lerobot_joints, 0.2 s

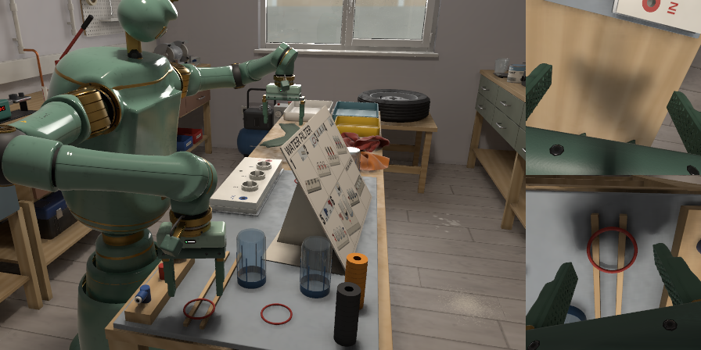R joints 117 82 -113 102 -120 99 65, 440 -478 72, 0 0 -100, -97 -25 0, 73. L joints 86 69 -58 116 146 -139 9, 436 350 174, 0 0 -100, -100 0 0, 110. Torso joints 254. Base. Camera 709 -1090 539, -22 91 -36, 97 23 0
{"right_j1.pos": 116.7, "right_j2.pos": 81.9, "right_j3.pos": -112.8, "right_j4.pos": 102.2, "right_j5.pos": -119.7, "right_j6.pos": 98.6, "right_j7.pos": 65.0, "right_grip.pos": 66, "left_j1.pos": 85.7, "left_j2.pos": 69.1, "left_j3.pos": -57.6, "left_j4.pos": 115.8, "left_j5.pos": 145.8, "left_j6.pos": -138.9, "left_j7.pos": 8.7, "left_grip.pos": 100, "t1.pos": 253.6, "forward.pos": 0.0, "left.pos": 0.0, "turn_left.pos": 0.0}

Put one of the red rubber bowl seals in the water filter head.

{"right_j1.pos": 113.6, "right_j2.pos": 80.9, "right_j3.pos": -113.2, "right_j4.pos": 102.1, "right_j5.pos": -118.8, "right_j6.pos": 94.2, "right_j7.pos": 67.9, "right_grip.pos": 66, "left_j1.pos": 85.7, "left_j2.pos": 69.2, "left_j3.pos": -57.6, "left_j4.pos": 115.8, "left_j5.pos": 145.8, "left_j6.pos": -138.9, "left_j7.pos": 8.7, "left_grip.pos": 100, "t1.pos": 253.5, "forward.pos": 0.0, "left.pos": 0.0, "turn_left.pos": 0.0}
